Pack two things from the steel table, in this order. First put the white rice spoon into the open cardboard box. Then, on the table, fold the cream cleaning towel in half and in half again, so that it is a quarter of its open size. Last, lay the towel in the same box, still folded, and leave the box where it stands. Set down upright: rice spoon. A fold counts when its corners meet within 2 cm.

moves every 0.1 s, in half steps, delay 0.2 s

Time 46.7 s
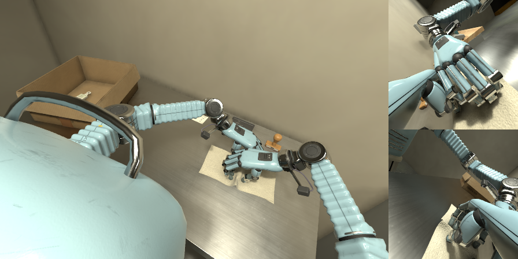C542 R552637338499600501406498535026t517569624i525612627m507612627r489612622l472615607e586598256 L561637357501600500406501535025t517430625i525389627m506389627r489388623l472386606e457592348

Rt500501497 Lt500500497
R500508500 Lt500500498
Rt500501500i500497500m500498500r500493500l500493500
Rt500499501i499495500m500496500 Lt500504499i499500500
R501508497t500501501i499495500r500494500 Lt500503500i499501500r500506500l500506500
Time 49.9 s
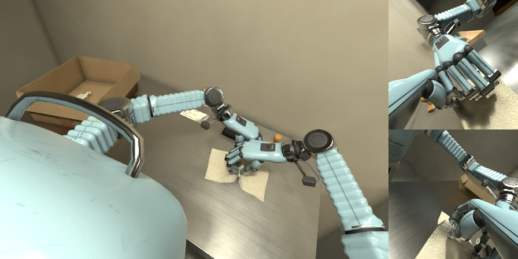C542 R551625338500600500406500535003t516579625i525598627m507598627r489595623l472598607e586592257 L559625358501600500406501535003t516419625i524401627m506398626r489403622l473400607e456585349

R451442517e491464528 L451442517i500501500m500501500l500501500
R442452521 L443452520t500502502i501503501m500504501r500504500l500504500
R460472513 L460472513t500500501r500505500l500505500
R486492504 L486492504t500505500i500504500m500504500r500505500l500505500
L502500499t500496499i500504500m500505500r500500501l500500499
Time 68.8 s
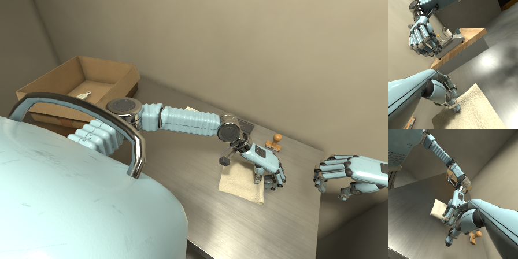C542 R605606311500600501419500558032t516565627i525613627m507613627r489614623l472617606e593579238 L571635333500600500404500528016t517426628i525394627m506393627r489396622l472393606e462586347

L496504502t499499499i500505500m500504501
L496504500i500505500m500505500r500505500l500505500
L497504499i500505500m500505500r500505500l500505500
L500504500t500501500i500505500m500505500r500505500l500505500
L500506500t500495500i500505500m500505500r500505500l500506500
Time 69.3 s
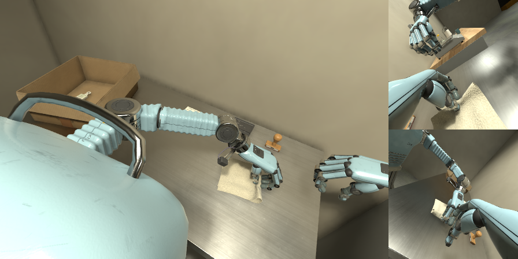C542 R605606311500600501419500558032t516565627i525613627m507613627r489614623l472617606e593579238 L570636333500600500404500528007t516424626i525401627m506400627r489401622l472399606e461586348

Li500505500m500505500r500505500l500506500
Li500505500m500505500r500505500
L497504499t501494498i500504500m500505500
Lt501497499i499501499m500501499
Lt501494498i499503499m500501499
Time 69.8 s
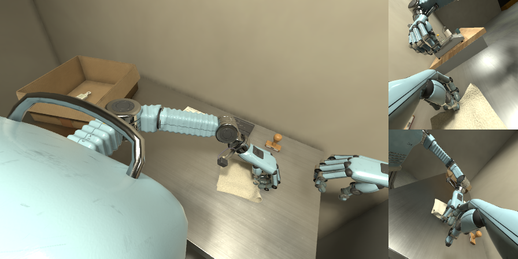C542 R605606311500600501419500558032t516565627i525613627m507613627r489614623l472617606e593579238 L571636333500600500404500528000t516422627i525408628m507407628r489409622l472407606e461587348

Lt501492497i499504498m500502499
L500504500t501492497
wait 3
L488480503
L478460505
L473444508
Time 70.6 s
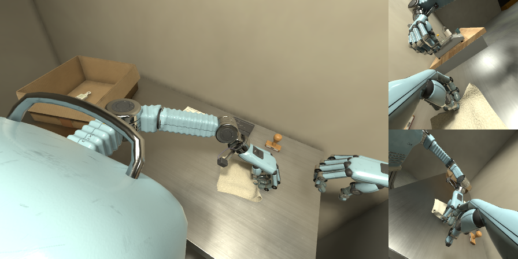C542 R605606311500600501419500558032t516565627i525613627m507613627r489614623l472617606e593579238 L571637333500600500404500528000t516421626i525408627m507406627r489410622l472407606e461587348

L470440507
L471436508
L469434509
L465430511e467460506
L461428511e465460504
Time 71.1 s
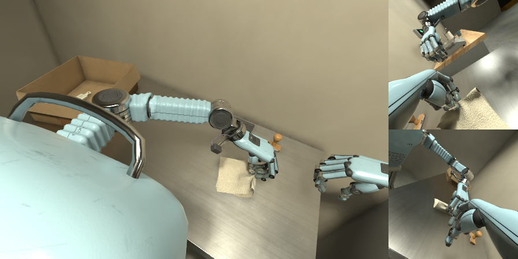C542 R605606311500600501419500558032t516565627i525613627m507613627r489614623l472617606e593579238 L564623335500600500404500528000t516421626i526408627m507406627r489410622l472407606e454580350

L459426511e464464503
L459428511e468466501
L465440511e476472500
L475456507e482480499
L486474504
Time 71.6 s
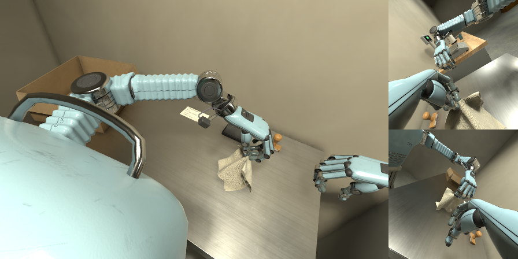C542 R605606311500600501419500558032t516565627i525613627m507613627r489614623l472617606e593579239 L553603338500600500404500528000t516421626i526408627m507406627r489410622l472407606e445570351

hold
hold
hold
hold
hold
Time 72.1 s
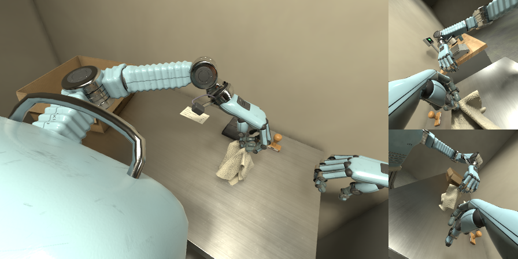C542 R605606311500600501419500558032t516565627i525613627m507613627r489614623l472617606e593579238 L550597340500600500404500528000t516421626i526408627m507406627r489410622l472407606e442567351

hold
hold
hold
hold
hold
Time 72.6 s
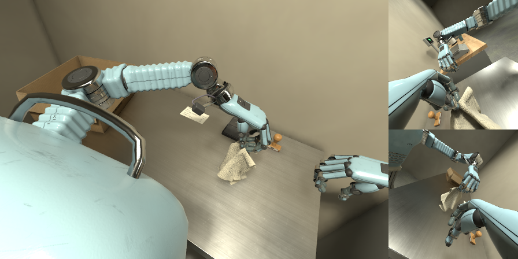C542 R605606311500600501419500558032t516565627i525613627m507613627r489614623l472617606e593579238 L550597340500600500404500528000t516421626i526408627m507406627r489410622l472407606e442567351

hold
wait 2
L499496498
L498478496
L498458495499496498500
L495444493500494500500
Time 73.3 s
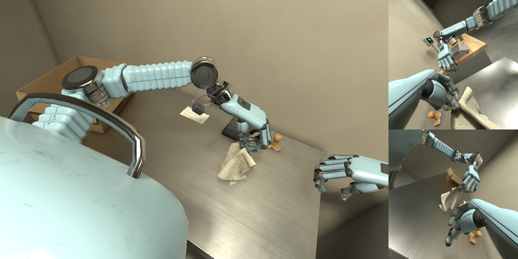C542 R605606311500600501419500558032t516565627i525613627m507613627r489614623l472617606e593579238 L550597339499600500404500528000t516421626i526408627m507406627r489410622l472407606e442567351

L495438493500494500500
L495436493
L495438493500496500500e502462490
L495438493500494500500e501458488
L495438493502494499500
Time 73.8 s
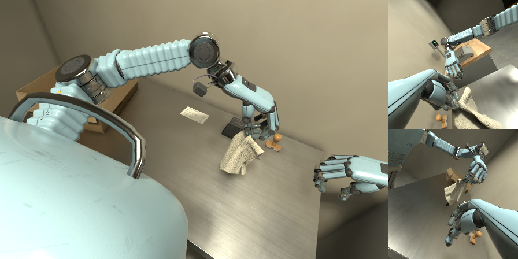C542 R605606311500600501419500558032t516565627i525613627m507613627r489614623l472617606e593579238 L549581338500600499403500524000t516421626i526408627m507406627r489410622l472407606e443560350

L497448493
L498460495500496500500
L498478496
hold
hold
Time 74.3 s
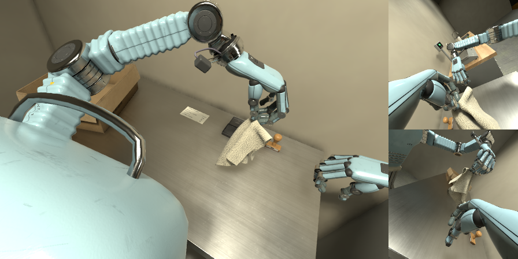C542 R605606311500600501419500558032t516565627i525613627m507613627r489614623l472617606e593579238 L548567336500600500402500520000t516421626i526408627m507406627r489410622l472407606e443551347

hold
hold
hold
hold
hold
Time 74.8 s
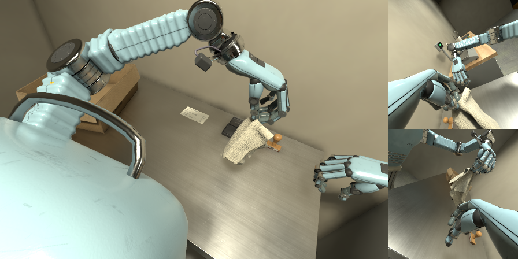C542 R605606311500600501419500558032t516565627i525613627m507613627r489614623l472617606e593579238 L548567336500600500402500519000t516421626i526408627m507406627r489410622l472407606e444551347

hold
hold
hold
hold
hold
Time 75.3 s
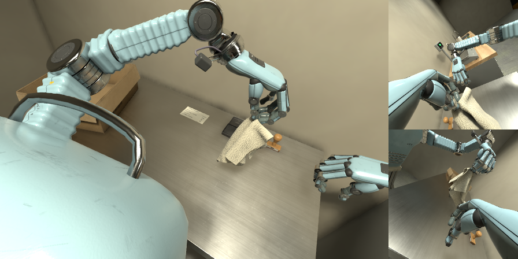C542 R605606311500600501419500558032t516565627i525613627m507613627r489614623l472617606e593579238 L548567336500600500402500520000t516421626i525408627m507406627r489410622l472407606e444551347

hold
hold
hold
hold
hold
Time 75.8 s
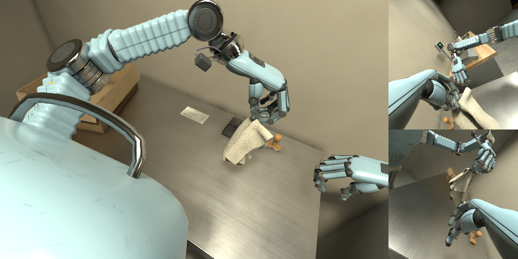C542 R605606311500600501419500558032t516565627i525613627m507613627r489614623l472617606e593579238 L548567336500600500402500520000t516421626i526408627m507406627r489410622l472407606e444551347

hold
hold
hold
hold
hold
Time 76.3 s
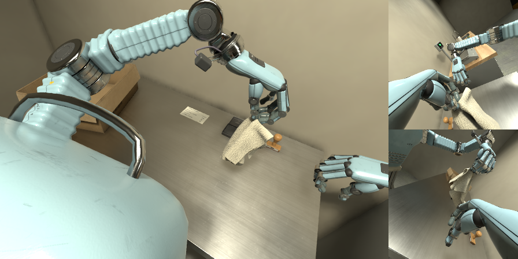C542 R605606311500600501419500558032t516565627i525613627m507613627r489614623l472617606e593579238 L548567336500600500402500520000t516421626i526408627m507406627r489410622l472407606e444551347

hold
hold
hold
hold
hold
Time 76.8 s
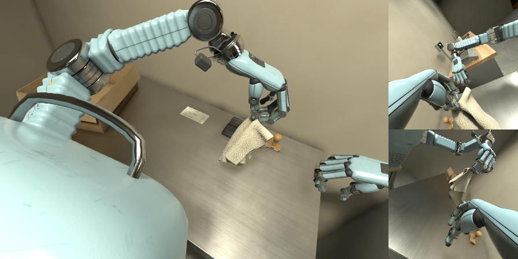C542 R605606311500600501419500558032t516565627i525613627m507613627r489614623l472617606e593579238 L548567336500600500402500520000t516421626i526408627m507406627r489410622l472407606e444551347

hold
hold
hold
hold
hold
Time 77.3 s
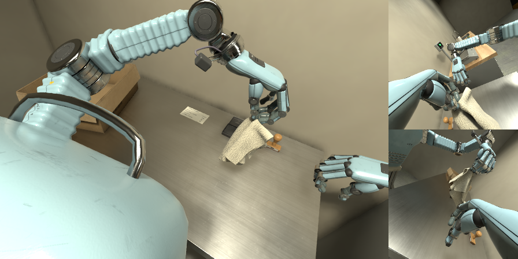C542 R605606311500600501419500558032t516565627i525613627m507613627r489614623l472617606e593579238 L548567336500600500402500520000t516421626i526408627m507406627r489410622l472407606e444551347

hold
hold
hold
hold
L495500498500502500500
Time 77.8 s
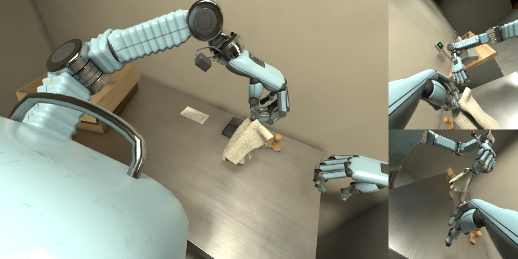C542 R605606311500600501419500558032t516565627i525613627m507613627r489614623l472617606e593579238 L548567336500600500402500520000t516421626i525408627m507406627r489410622l472407606e444551347

L475502483500508500500
L454504465500514500500
L438506453500520500500
L430508445500524500500e445514504
L428508444500526500500e446512502
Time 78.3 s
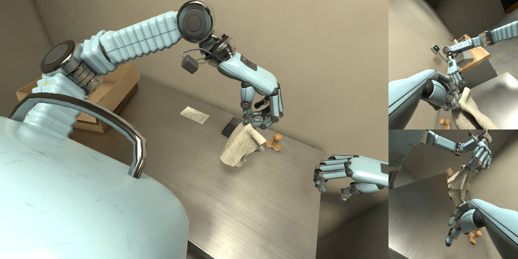C542 R605606311500600501419500558032t516565627i525613627m507613627r489614623l472617606e593579238 L542568331500600500404500527000t516421626i526408627m507406627r489410622l472407606e439552348

L430510450498526501500e452516501
L445522480498522501500e464522503
L463538516499516503500
L486544548499510503500
L505544566
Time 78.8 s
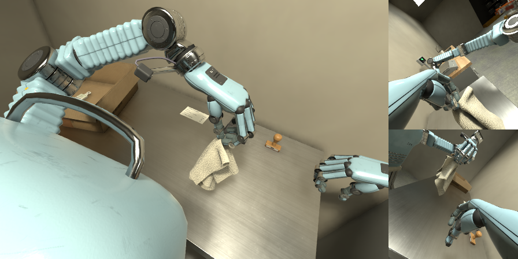C542 R605606311500600501419500558032t516565627i525613627m507613627r489614623l472617606e593579239 L525572322501600501412501547000t516421626i526408627m507406627r489410622l472407606e426557348

L514544572
L516544572
L514544572
L513544571e522520506
L514542568e521516504
